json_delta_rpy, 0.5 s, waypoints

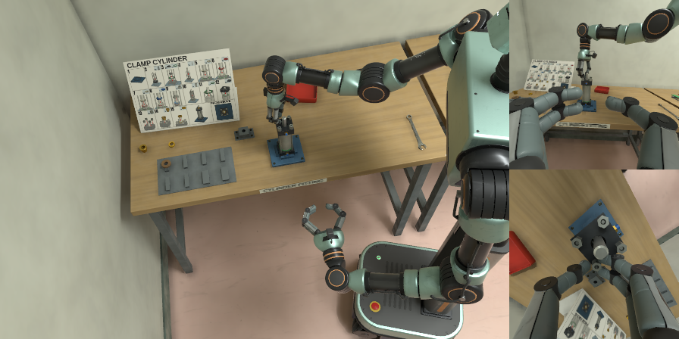R 623 -262 1042, 0 0 -100, 24 97 0, 9, tips 0 -14 146, 12 13 146, -12 12 147. L 422 95 1080, 37 -92 11, -93 -37 0, 29, tips 0 24 129, 12 -23 131, -12 -23 131. Base. Camera 371 761 2317, 19 -52 -84, -97 -21 -9

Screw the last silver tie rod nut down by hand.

{"right": {"position": {"x": 0.7, "y": 0.5, "z": -0.1}, "rotation": {"roll": 0.0, "pitch": 0.1, "yaw": -0.6}, "grip": 0.00, "thumb": {"thumb_x": 0.0, "thumb_y": 2.1, "thumb_z": -0.8}, "index": {"index_x": 0.0, "index_y": -9.1, "index_z": 0.4}, "middle": {"middle_x": 0.0, "middle_y": -1.0, "middle_z": -0.8}}, "left": {"position": {"x": 0.0, "y": -0.1, "z": 0.0}, "thumb": {"thumb_x": 0.0, "thumb_y": 0.1, "thumb_z": 0.0}, "index": {"index_x": 0.0, "index_y": 0.6, "index_z": 0.2}, "middle": {"middle_x": 0.0, "middle_y": 0.1, "middle_z": -0.4}}, "base": {"forward": 0.1, "left": 0.0, "turn_left": 0.0}}
